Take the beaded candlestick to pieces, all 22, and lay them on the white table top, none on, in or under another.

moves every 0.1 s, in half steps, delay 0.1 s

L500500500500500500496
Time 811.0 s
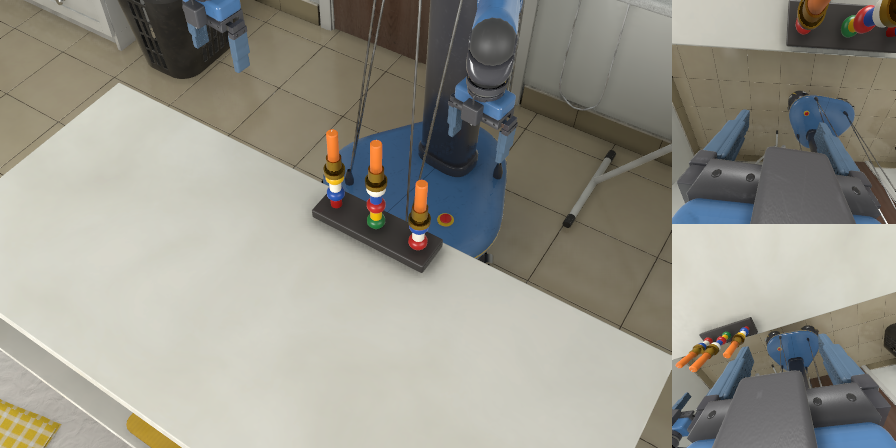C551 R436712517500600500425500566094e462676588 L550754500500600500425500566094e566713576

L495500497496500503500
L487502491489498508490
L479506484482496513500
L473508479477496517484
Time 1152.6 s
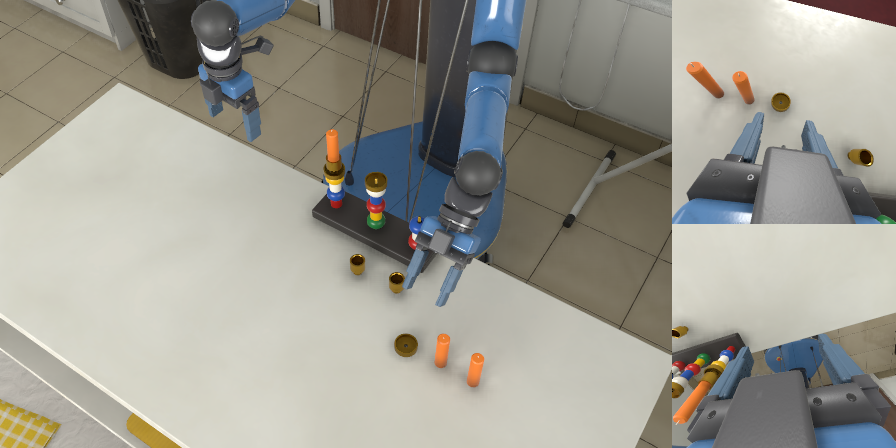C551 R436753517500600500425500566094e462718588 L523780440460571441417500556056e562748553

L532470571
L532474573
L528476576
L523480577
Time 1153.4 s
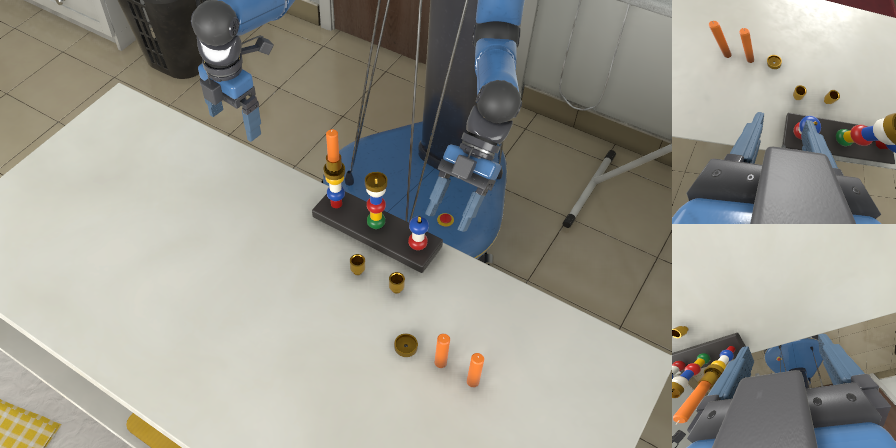C551 R436753517500600500425500566094e462718588 L533772474461570441417500556056e568755585

L471508546
L462514516
L463520489
L469522473
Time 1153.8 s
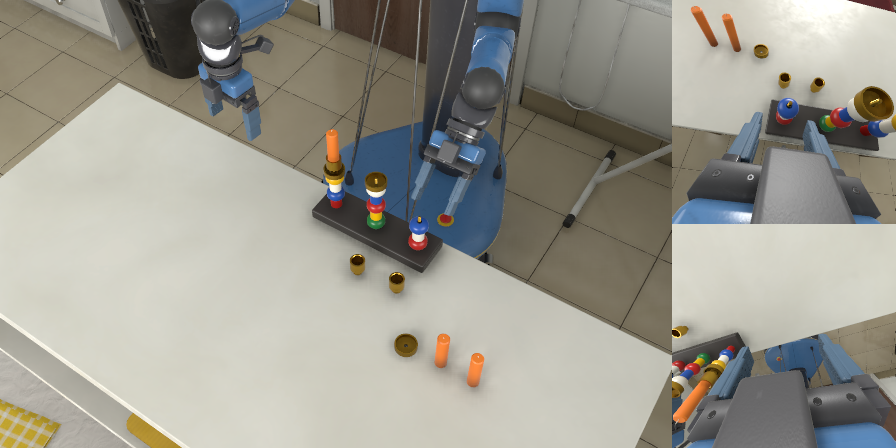C551 R436753517500600500425500566094e462718588 L526775479461570441417500556060e569755589

L475522466
L480518469500500500503
L486514479
L491510486
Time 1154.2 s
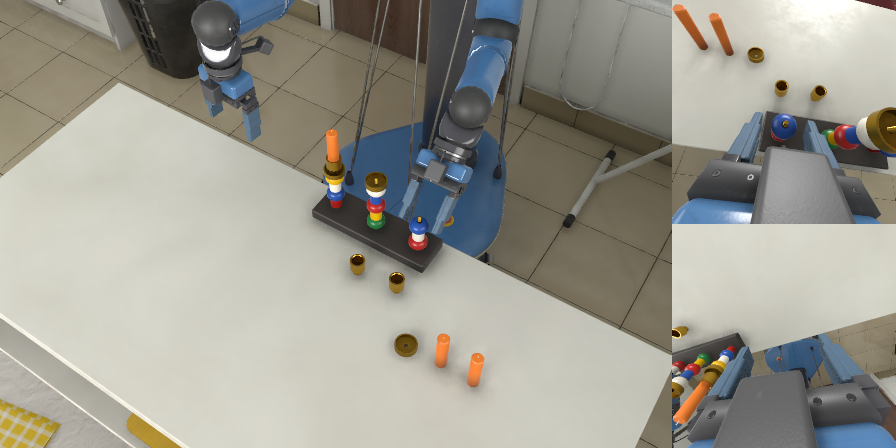C551 R436753517500600500425500566094e462718588 L521780473461571441417500556063e567755582

L497504494500500500497
hold
hold
hold
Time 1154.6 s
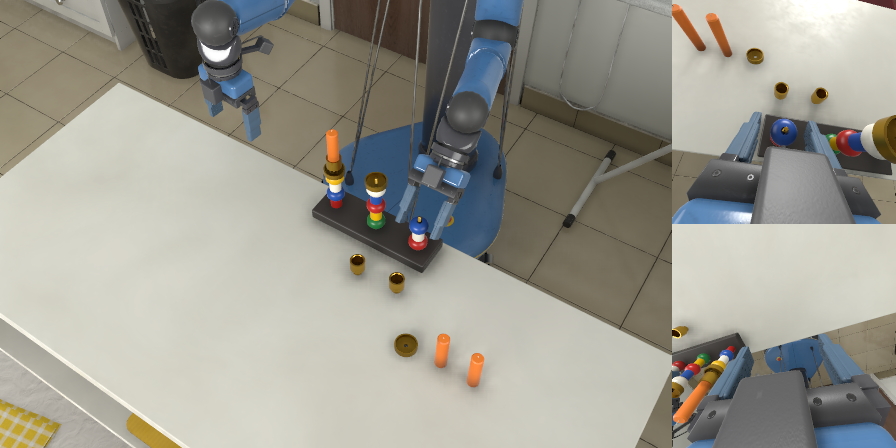C551 R436753517500600500425500566094e462718588 L521780472461571441417500556059e567755581

hold
hold
L497498501500500500497
hold
L499498502500500500497
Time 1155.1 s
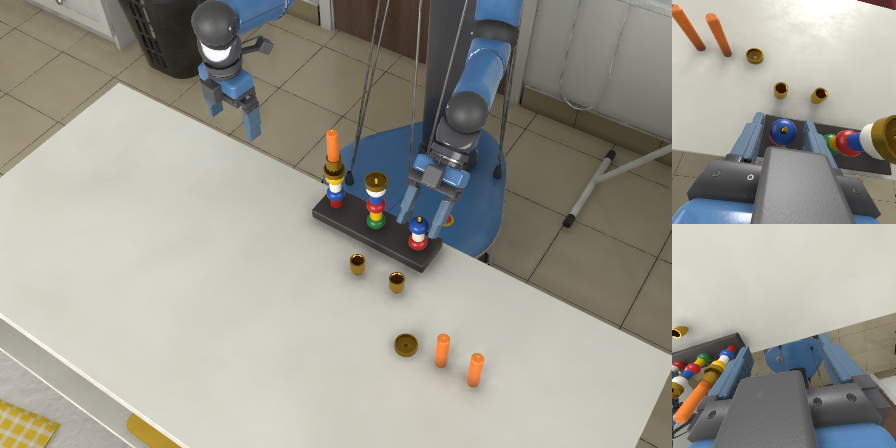C551 R436753517500600500425500566094e462718588 L521780472461571441417500556056e567755581

hold
L500498500500500500497
hold
L500500500500500500497
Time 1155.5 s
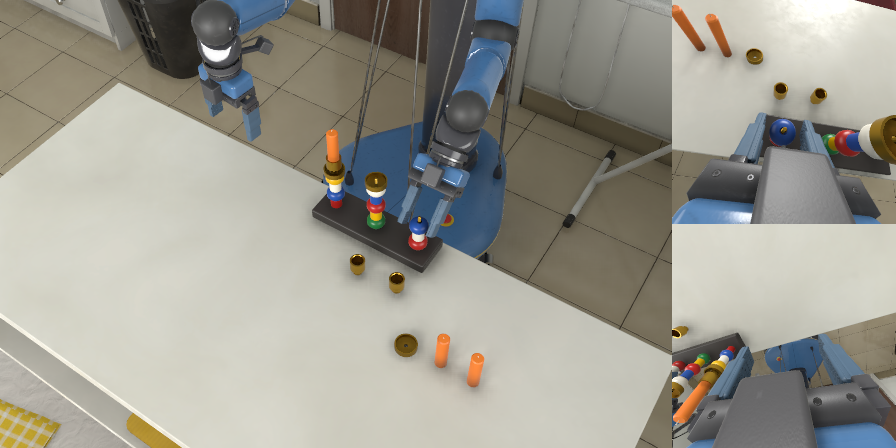C551 R436753517500600500425500566094e462718588 L521780472461571441417500556047e567755581

hold
L500500500500500500497
hold
L500498500500500500497
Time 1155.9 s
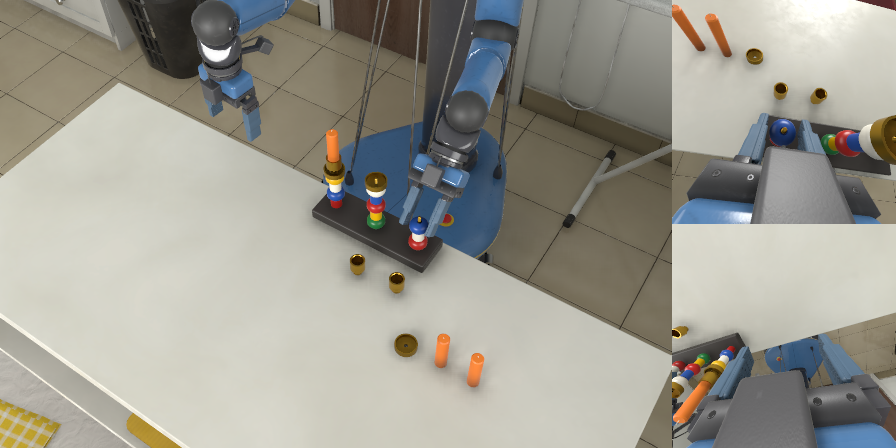C551 R436753517500600500425500566094e462718588 L521780472461571441417500556044e567755581

hold
L500500500500500500497
hold
L499498502500500500497
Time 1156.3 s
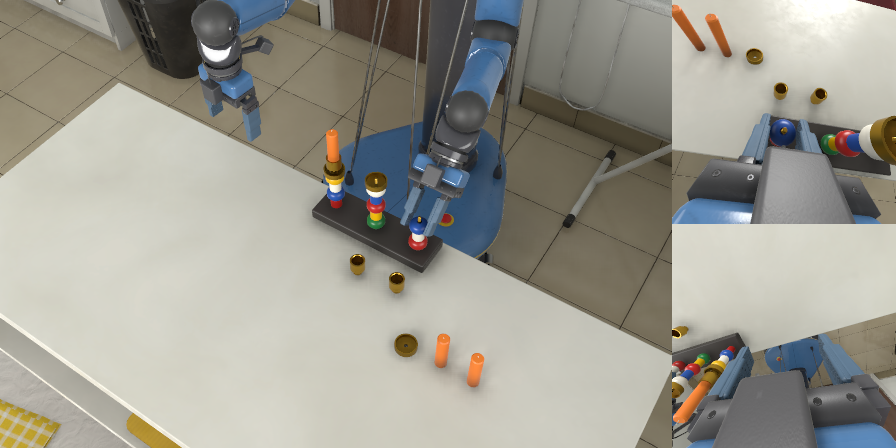C551 R436753517500600500425500566094e462718588 L521780472461571441417500556038e567755581

hold
L502500501500502500497
hold
hold
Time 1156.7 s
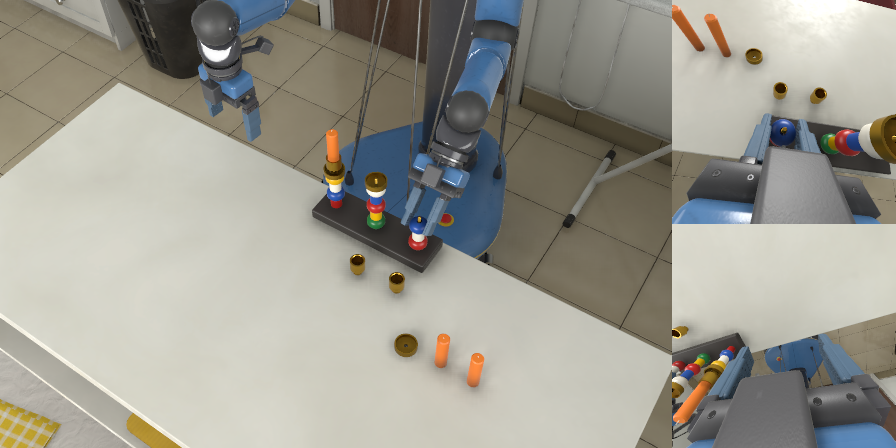C551 R436753517500600500425500566094e462718588 L521780472460571442418500557035e567755581

L500498500
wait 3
L502490501
L501480503
L499468502
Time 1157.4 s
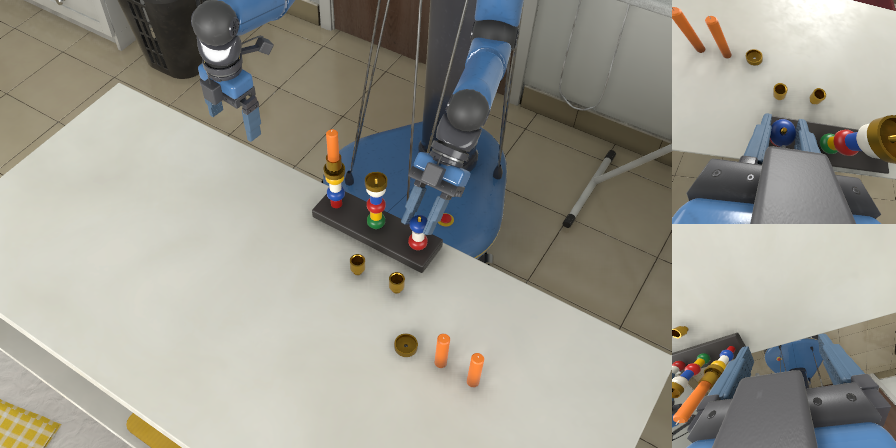C551 R436753517500600500425500566094e462718588 L521778472460571442418500557035e567755581

L499460502
L501456503
L504456502
L509460496
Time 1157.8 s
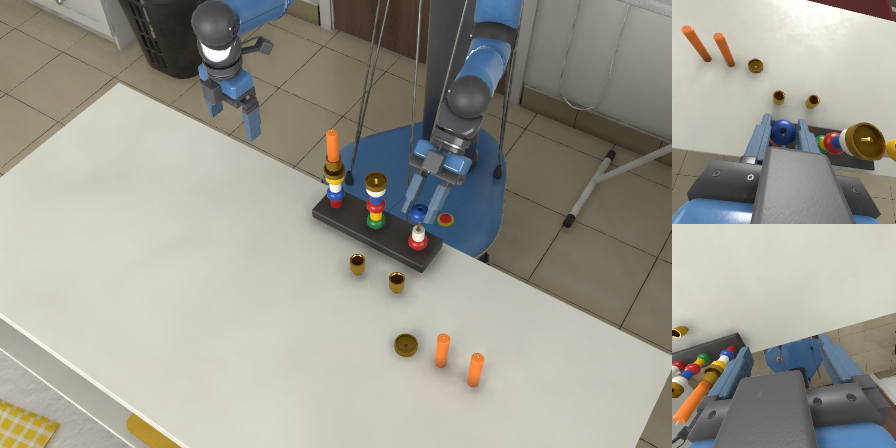C551 R436753517500600500425500566094e462718588 L521769472460571442418500557035e566754579

L516466483
L531480462
L547492446
L556498437
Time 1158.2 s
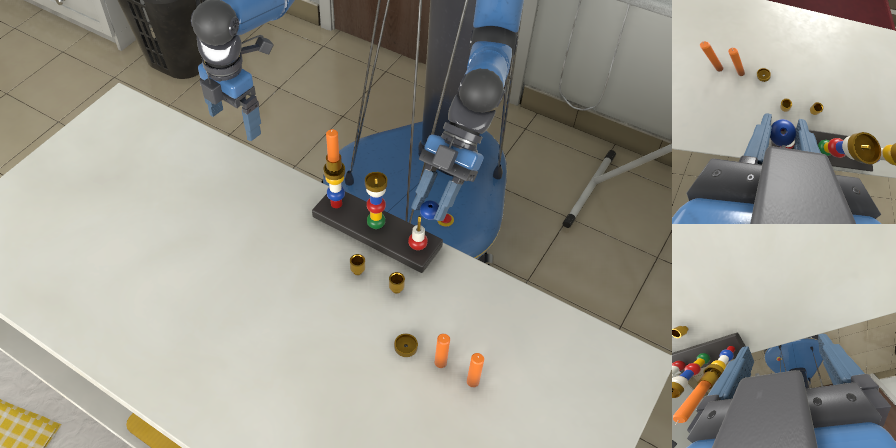C551 R436753517500600500425500566094e462718588 L528764465460571442418500557035e565753571

L559500431
L557506431
L552512430
L545520431
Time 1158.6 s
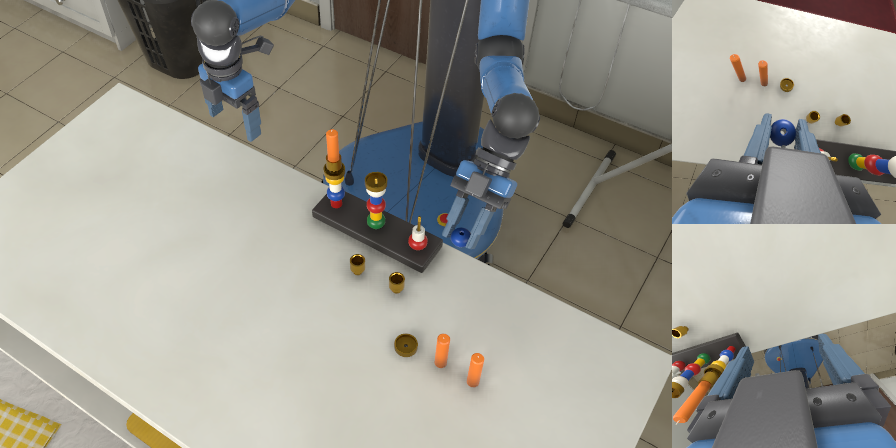C551 R436753517500600500425500566094e462718588 L540766449460571442418500557035e567750559

L535526433
L527534431
L523540426
L519540426
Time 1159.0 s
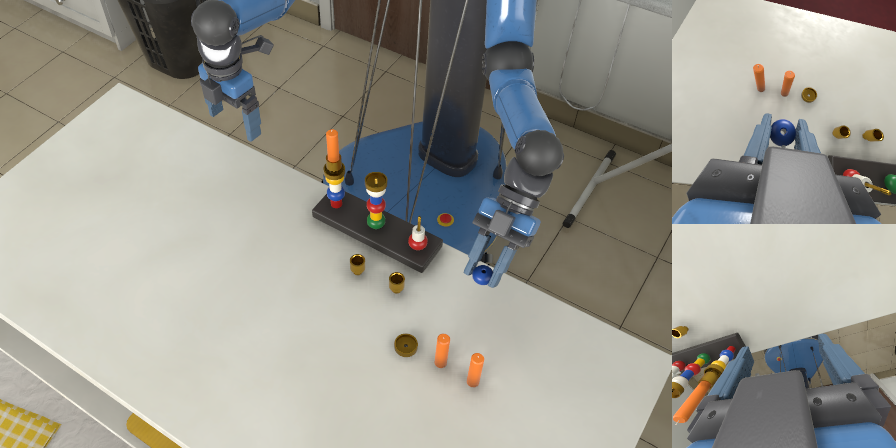C551 R436753517500600500425500566094e462718588 L547773433460571442418500557035e569745546

L518540428
L519542433
L520542440
L514544456
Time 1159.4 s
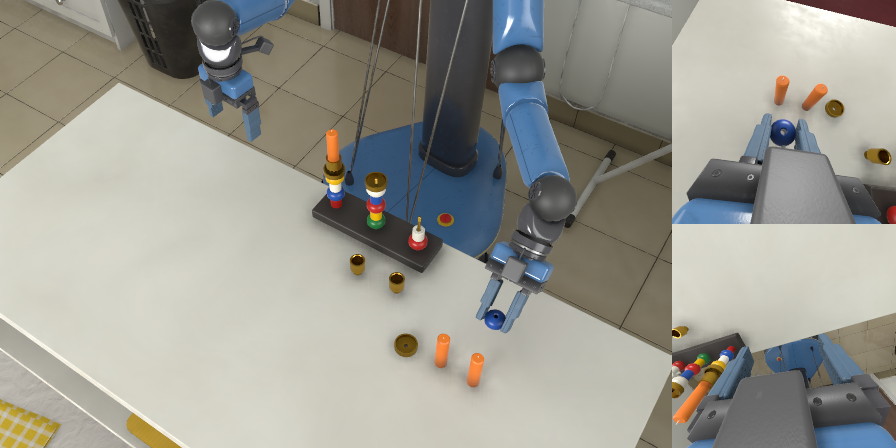C551 R436753517500600500425500566094e462718588 L551783418460571442418500557035e571737531

L509546471
L502548488
L497546496
L496536500
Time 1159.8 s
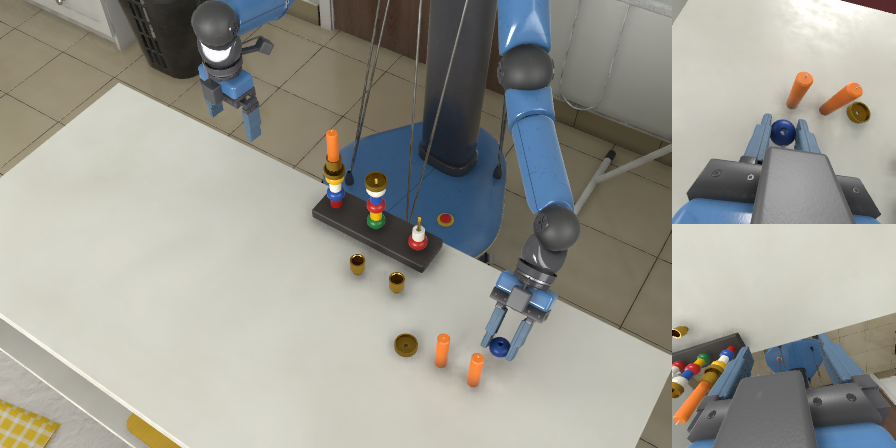C551 R436753517500600500425500566094e462718588 L552793413460571442418500557035e571731525

L497524501500498500500
L499512502
hold
hold
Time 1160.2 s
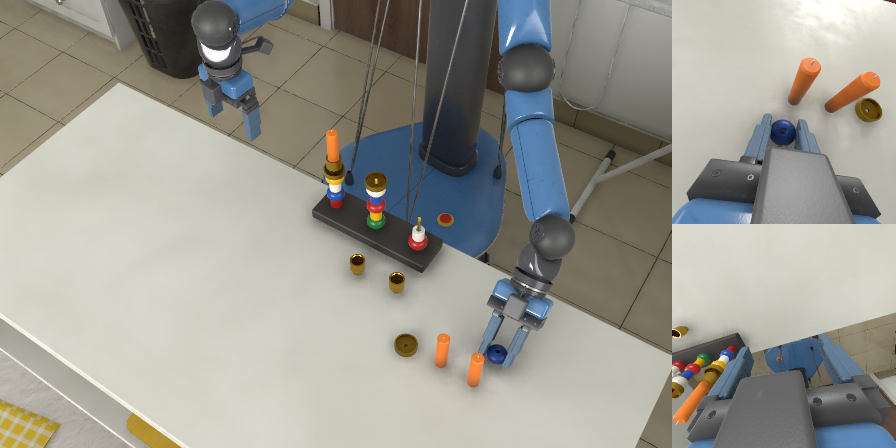C551 R436753517500600500425500566094e462718588 L552797413461571441417500556035e571730524

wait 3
L500500500
L500502500
L501502498
hold
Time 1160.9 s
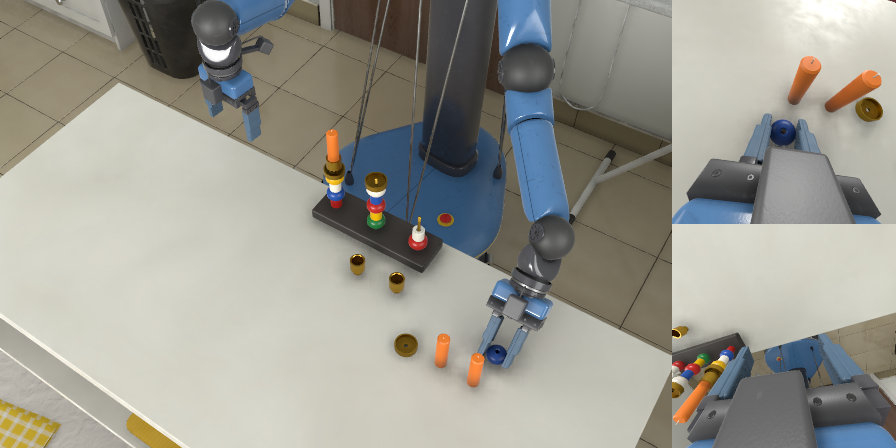C551 R436753517500600500425500566094e462718588 L552797413460571441417500556035e571729523

L500500500
L499502502
hold
L502500501
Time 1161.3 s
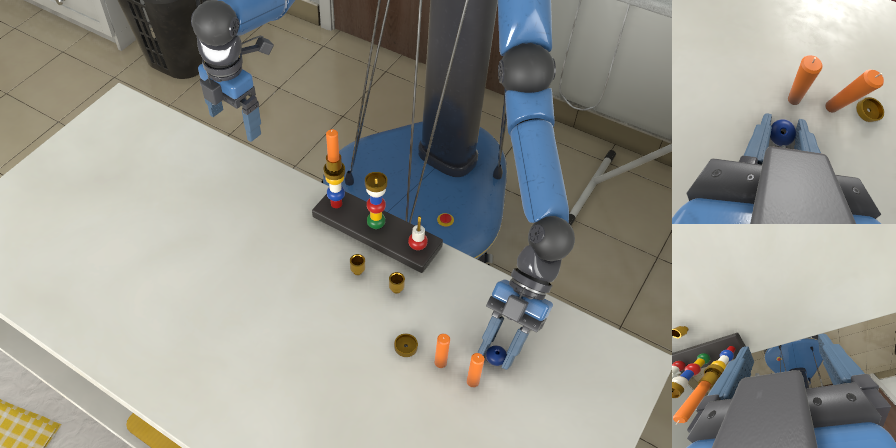C551 R436753517500600500425500566094e462718588 L552798413461571441417500556035e571729523

hold
L502502501
hold
L501500498
L501500498
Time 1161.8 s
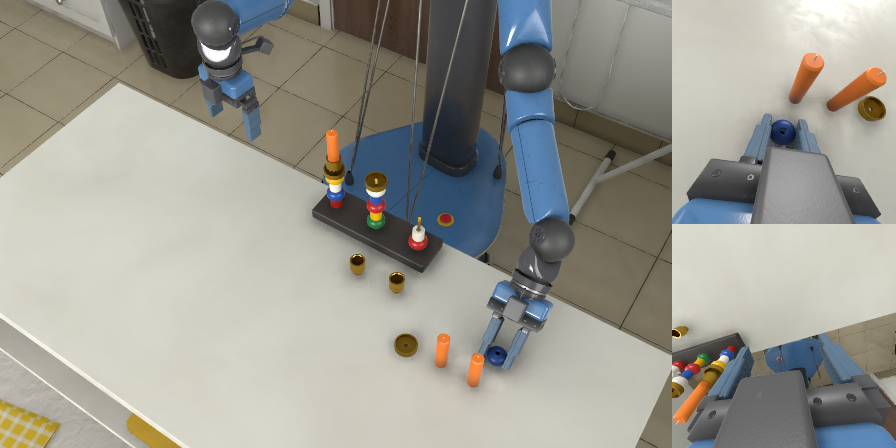C551 R436753517500600500425500566094e462718588 L552798413461571441417500556035e571729522

L500502500
L499502502
L499502502
hold
L500500500
L499500502
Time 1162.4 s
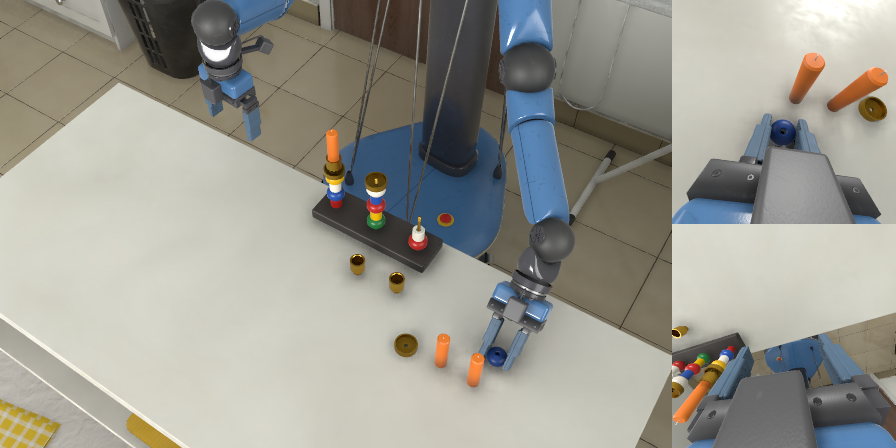C551 R436753517500600500425500566094e462718588 L552798413461571441417500556035e571728522

hold
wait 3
L500500500500500500519
hold
hold
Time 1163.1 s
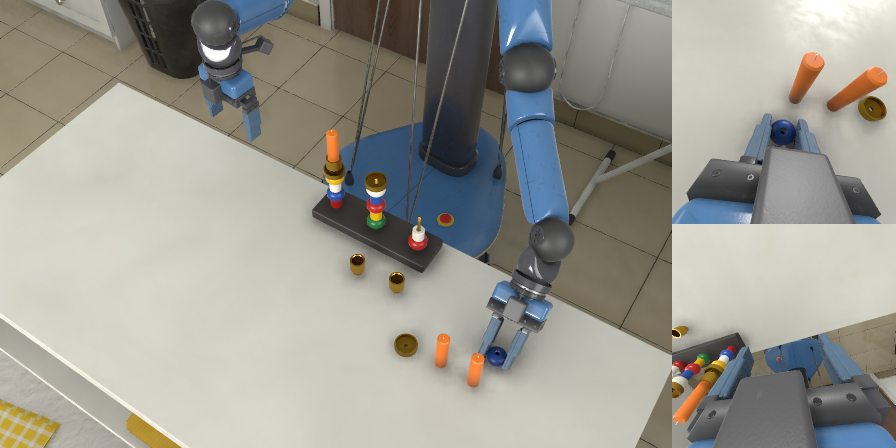C551 R436753517500600500425500566094e462718588 L552798413461571441417500556035e571729522

hold
hold
hold
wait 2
L503492504
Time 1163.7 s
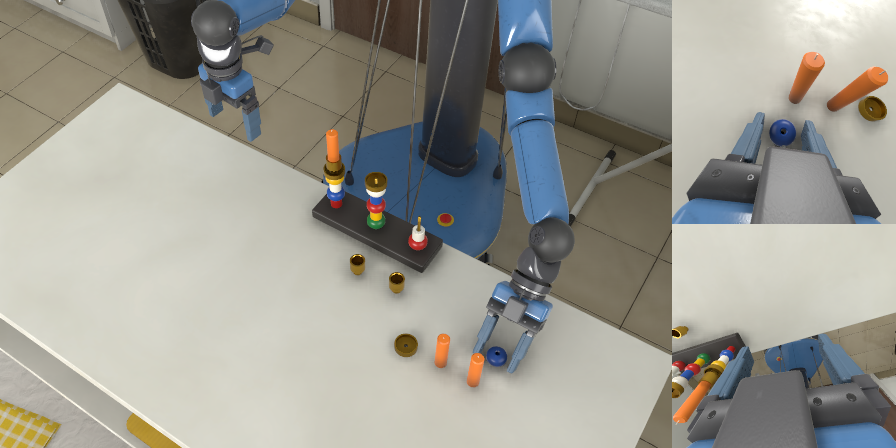C551 R436753517500600500425500566094e462718588 L552799413461571441417500556054e571729522

L505486507
L509478516
L513466523
L515462524
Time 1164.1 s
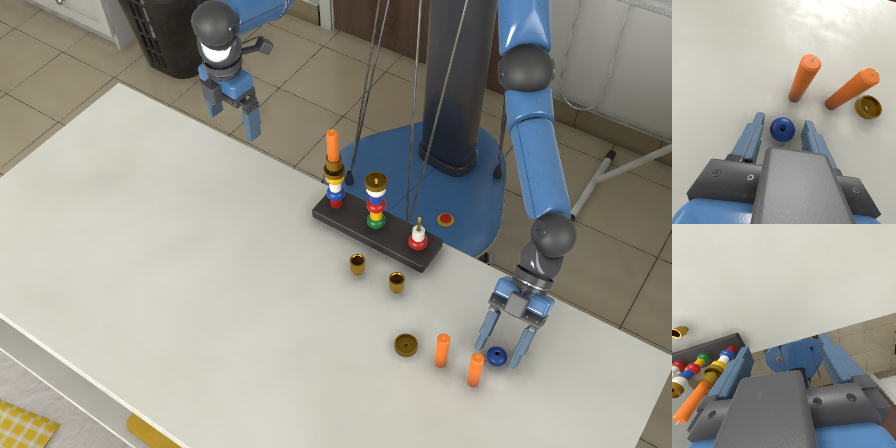C551 R436753517500600500425500566094e462718588 L553795416461571441417500556054e572734529

L515462519
L510472512
L503484506
L501492503
